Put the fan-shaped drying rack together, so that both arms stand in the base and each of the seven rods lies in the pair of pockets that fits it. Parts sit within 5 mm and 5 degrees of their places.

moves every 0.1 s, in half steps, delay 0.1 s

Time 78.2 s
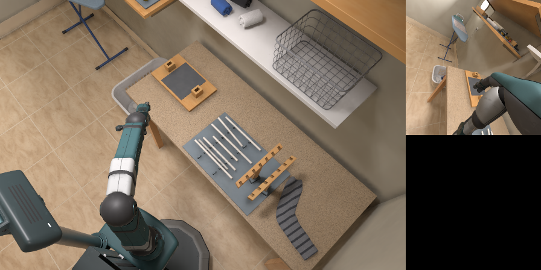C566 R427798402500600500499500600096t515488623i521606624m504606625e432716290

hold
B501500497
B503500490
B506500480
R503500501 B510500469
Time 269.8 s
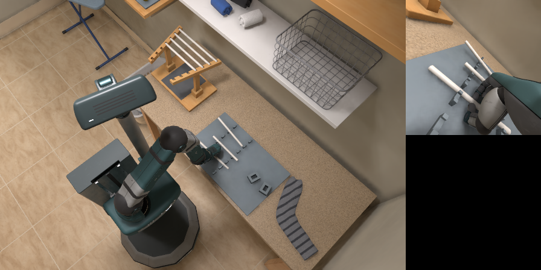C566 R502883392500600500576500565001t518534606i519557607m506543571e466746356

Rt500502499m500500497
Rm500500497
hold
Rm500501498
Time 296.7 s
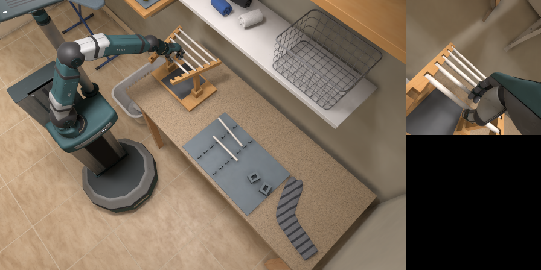C566 R454818503501600499580500560025t515527624i521566626m504569626e368727437

R499478498
R502484499
R500490500
R500496500
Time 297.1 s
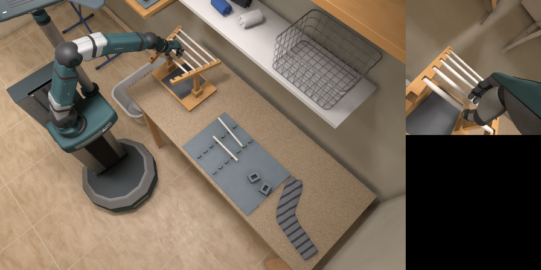C566 R454814503501600498580500560024t515527624i521566626m504567625e366726436

hold
hold
B501500500
B506500500
B514500500
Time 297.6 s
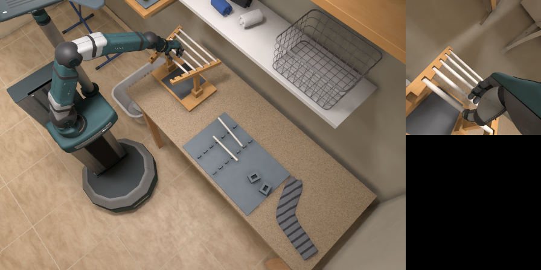C566 R454814503501600498580500560024t515527624i521566626m504567625e366726436

B523500500
B530500501
B537500501
B543500501
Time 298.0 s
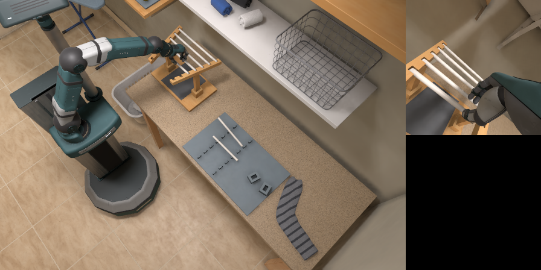C566 R461814495501600498580500560024t515527624i521566626m504567625e372726429

B550500501
B555500501
B560500501
B564500502
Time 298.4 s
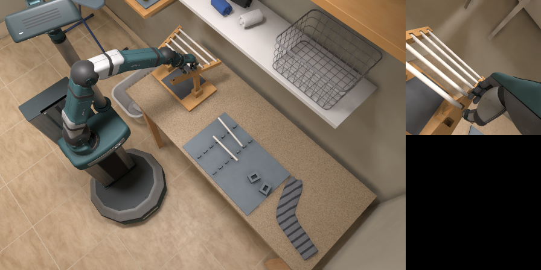C566 R474814479501600498580500560024t515527624i521566626m504567625e385726414

B568500502
B571500502
B573500501
B575500502
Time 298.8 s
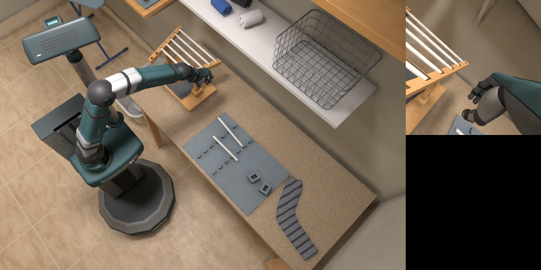C566 R495814454501600498580500561024t515527624i521566626m504567625e408726387

B574500502
B573500502
B572500501
B570500501
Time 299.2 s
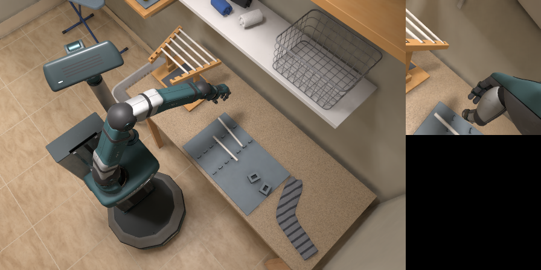C566 R515814431501600498579500561024t515527624i521566626m504567625e428726363

B567500502
B563500502
B560500502
B554500501
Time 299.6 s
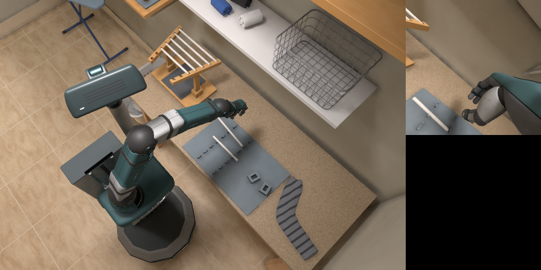C566 R531814413501600498579500561024t515527624i521566626m504567625e442726348

B549500501
B542500501
B535500501
B527500500
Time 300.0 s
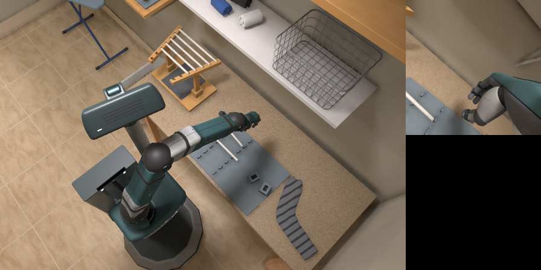C566 R545814398501600498579500561024t515527624i521566626m504567625e458726329

B520500500
B513500500
hold
hold
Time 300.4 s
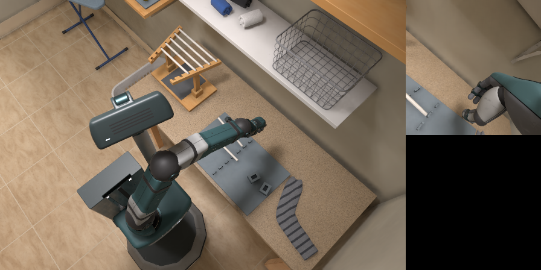C566 R548814393501600498579500562024t515527624i521566626m504567625e462726325

hold
hold
hold
hold
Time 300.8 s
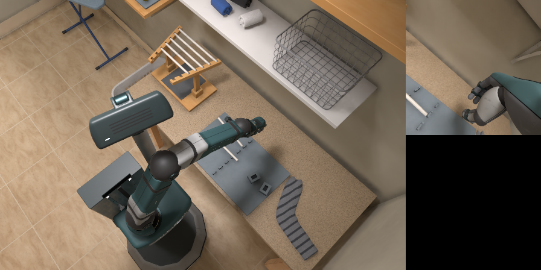C566 R548814393501600498579500562024t515527624i521566626m504567625e462726325

hold
R493514509503502501500
R484530519505504502500
R475548531506504504500
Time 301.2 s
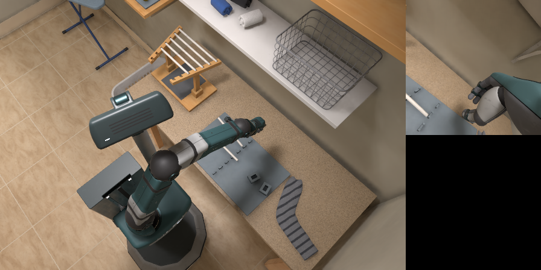C566 R547816395500600500579500561024t515527624i521566626m504567625e462727325

R469560537508504505500
R467572542509506507500
R467578544509506507500
R467582544508504505500
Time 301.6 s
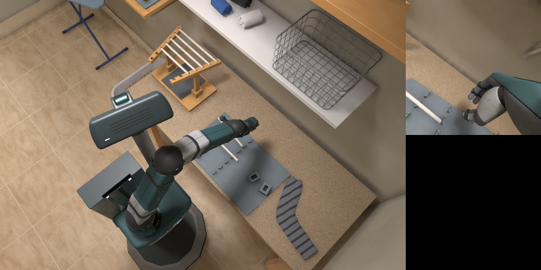C566 R541829403496600505582500558024t515527624i521566626m504567625e464729330

R469584542508502504500
R470586539505500502500
R470588539503496503500
R472590538503494501500
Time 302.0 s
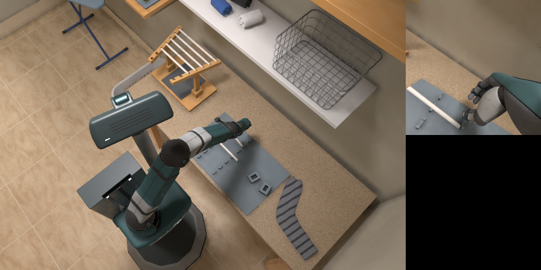C566 R535847411493599510582500557024t515527624i521566626m504567625e469736339

R473586536503494501500
R476578528502496499500
R482566520502496499500
R487550511
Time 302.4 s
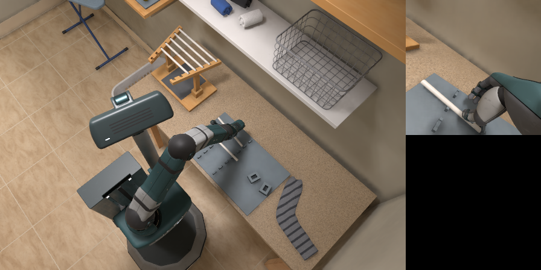C566 R530864418492599510580500561024t515527624i521566626m504567625e473746348

R492534507500498500500
R496526506
R497526503
R498522501
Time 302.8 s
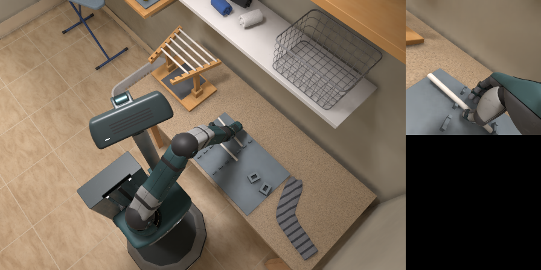C566 R529872420492599510579500562024t515527624i521566626m504567625e475752352

R498518501
R498512501
R498510501
hold
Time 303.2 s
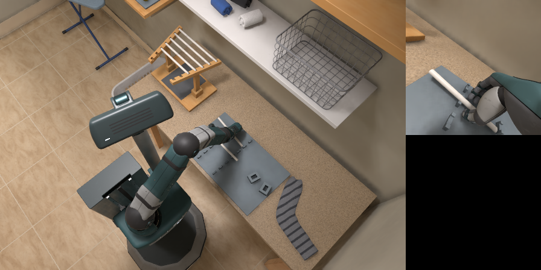C566 R528876420492599510579500562024t515527624i521566626m504567625e476754353

R500502500
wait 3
R500500500t500504500i500494500m500495500
R500502500
Rt500504500i500494500
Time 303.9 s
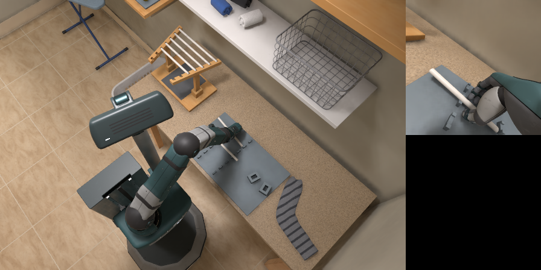C566 R528876420492599510579500562023t515528624i521565626m504566625e476755354

Rt500504500i500494499m500495500
Ri500494500m500495500
Rt500504500i500494500m500495500
Rt500499500i499500500m500495500
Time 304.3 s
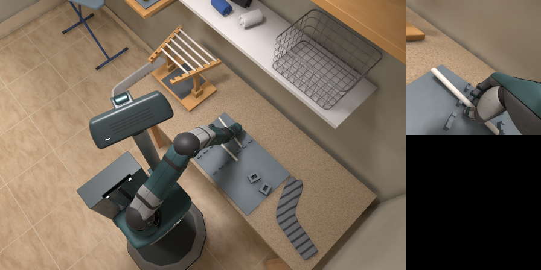C566 R528876420492599510579500562011t516533624i521558626m504559625e476755354

R498500501i500501499m500495500
Rt500501500i500499499m501500500
Rt500506499i500493499
R500500500t500511497i499491498m500499498
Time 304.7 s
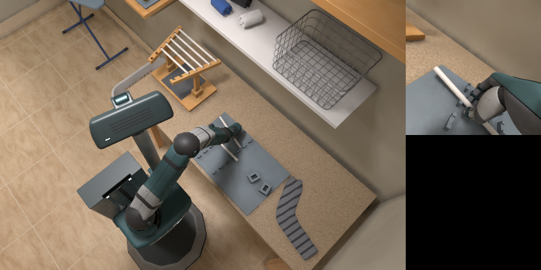C566 R528876420492599511579500562010t515531624i521558625m504555626e476755354

hold
Rm500497499
Rt501508498
hold
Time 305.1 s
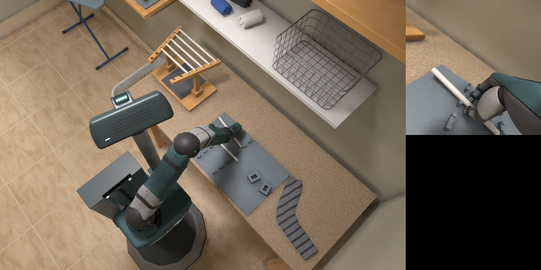C566 R528877420492599511579500562007t515534624i521556626m504556625e476755354

R499494498
R499488498
R499480498
R498470501
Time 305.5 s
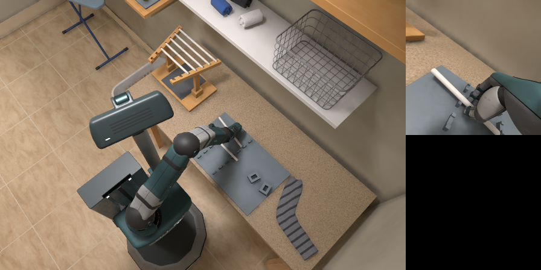C566 R528875420492599511579500562008t515533624i521556626m504556625e476754353

R500452500
R502434499
R504420492499498498500
R503414486
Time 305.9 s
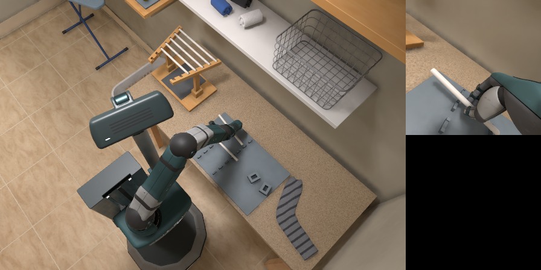C566 R529866420492599511579500562008t515533624i521556626m504556625e473748350

R504412482497498499500
R502412478497498499500
R505414473497498497500
R505418468495498498500
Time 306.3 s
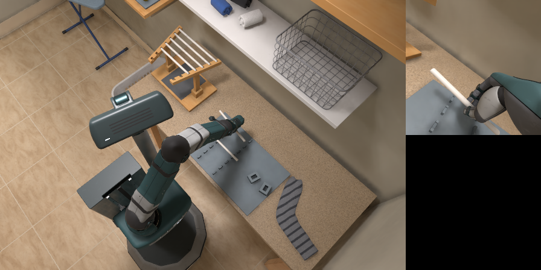C566 R529848417494599509578499563008t515533624i521556626m504556625e467738342

R508418465494496496500
R509420460494496496500
R509422456494496496500
R508426452494498496500
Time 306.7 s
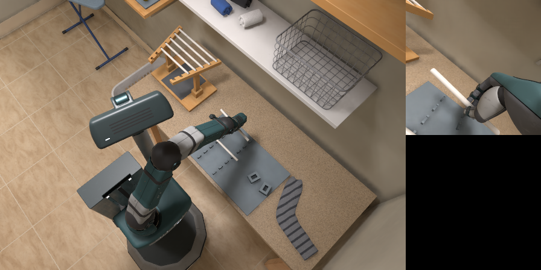C566 R531831409496600506577499564008t515533624i521556626m504556625e461729333

R507436455494498496500
R506448459494496496500
R506462470495498498500
R505474479496498500500
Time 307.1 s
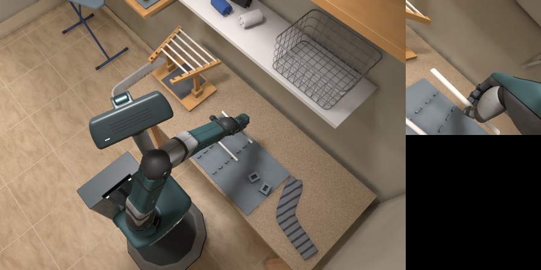C566 R532817400500600502575499566008t515533624i521556626m504556625e455723324

R504488488
hold
hold
hold
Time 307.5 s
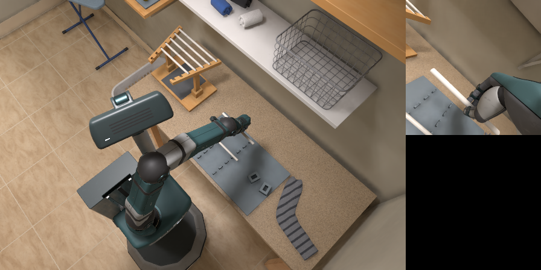C566 R533814397500600500575500566008t515533624i521556626m504556625e454722322

hold
B498500500
B492500500
B483500500
R497498503 B474500500
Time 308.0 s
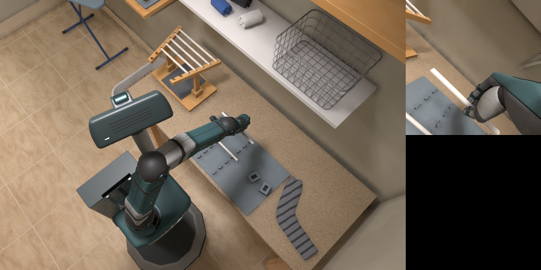C566 R532814398500600500575500566008t515533624i521556626m504556625e453722323

B465500500
B457500500
Rt502508498i500492498m500499500 B450500499
B444500499
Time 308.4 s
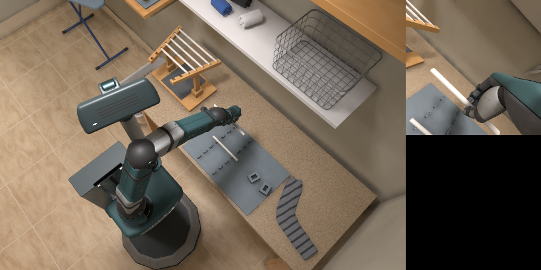C566 R521813410500600500575500566008t515533624i521556626m504556625e444722334

B438500499
B433500500
B430500500
B429500500
